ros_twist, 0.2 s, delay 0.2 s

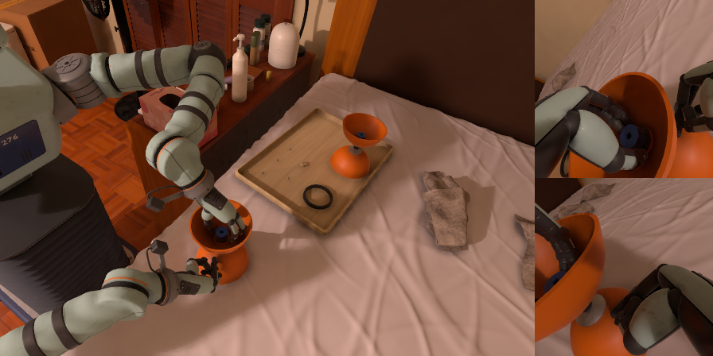R 614 119 52, -27 85 -45, 94 13 -32, 0, tips 18 37 67, 15 40 105, 5 37 62. L 611 159 113, 0 0 -100, -98 -21 0, 34, tips 13 -16 104, 18 -63 105, 3 -63 105. Base. Camera 837 -127 687, -29 61 -74, 85 52 9

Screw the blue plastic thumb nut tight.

right_twist: {linear: {x: 0.000, y: 0.000, z: 0.000}, angular: {x: 0.00, y: 0.00, z: 0.00}}
right_gripper: {position: 0.000}
right_thumb: {thumb_x: 0.000, thumb_y: 0.000, thumb_z: 0.000}
right_index: {index_x: 0.000, index_y: 0.000, index_z: 0.000}
right_middle: {middle_x: 0.000, middle_y: 0.000, middle_z: 0.000}
left_twist: {linear: {x: 0.000, y: 0.000, z: 0.000}, angular: {x: 0.00, y: 0.00, z: 0.00}}
left_gripper: {position: 0.023}
left_thumb: {thumb_x: 0.000, thumb_y: -0.041, thumb_z: 0.000}
left_index: {index_x: 0.000, index_y: 0.039, index_z: 0.000}
left_middle: {middle_x: 0.001, middle_y: 0.040, middle_z: 0.000}
cmd_vel: {linear: {x: 0.000, y: 0.000}, angular: {z: 0.00}}
